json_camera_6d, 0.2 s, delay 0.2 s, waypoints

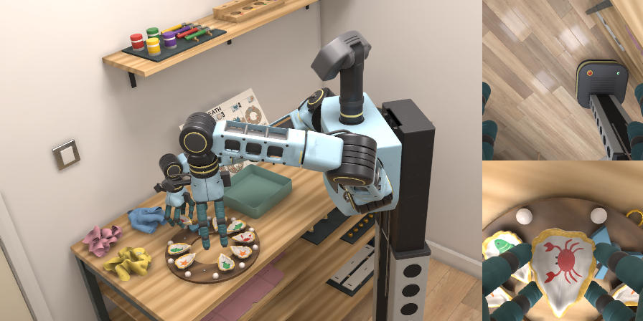R -207 205 1876, 10 84 53, 48 -51 71, 46, tips 19 -30 131, 19 32 131, -19 25 131, -19 -25 131. L -60 134 1163, 11 84 53, -9 -52 85, 112, tips 19 66 131, 19 -66 131, -19 -66 131, -19 66 131. Base. Camera 1242, -10 -84 -53
{"right": {"position": [-0.207, 0.205, 1.876], "rotation": [-0.871, -0.179, 0.458, 0.481, -0.508, 0.715], "gripper": 0.046, "thumb": [0.019, -0.030, 0.131], "index": [0.019, 0.032, 0.131], "middle": [-0.019, 0.025, 0.131], "ring": [-0.019, -0.025, 0.131]}, "left": {"position": [-0.060, 0.134, 1.163], "rotation": [-0.990, 0.137, -0.021, -0.091, -0.520, 0.850], "gripper": 0.112, "thumb": [0.019, 0.066, 0.131], "index": [0.019, -0.066, 0.131], "middle": [-0.019, -0.066, 0.131], "ring": [-0.019, 0.066, 0.131]}, "base": [0.000, 0.000, 0.000]}

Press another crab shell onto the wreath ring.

{"right": {"position": [-0.203, 0.238, 1.894], "rotation": [-0.868, -0.183, 0.462, 0.486, -0.507, 0.712], "gripper": 0.032, "thumb": [0.019, -0.024, 0.130], "index": [0.019, 0.021, 0.129], "middle": [-0.019, 0.021, 0.130], "ring": [-0.019, -0.021, 0.129]}, "left": {"position": [-0.059, 0.134, 1.164], "rotation": [-0.990, 0.136, -0.022, -0.091, -0.519, 0.850], "gripper": 0.112, "thumb": [0.019, 0.066, 0.131], "index": [0.019, -0.066, 0.131], "middle": [-0.019, -0.066, 0.131], "ring": [-0.019, 0.066, 0.131]}, "base": [0.000, 0.000, 0.000]}
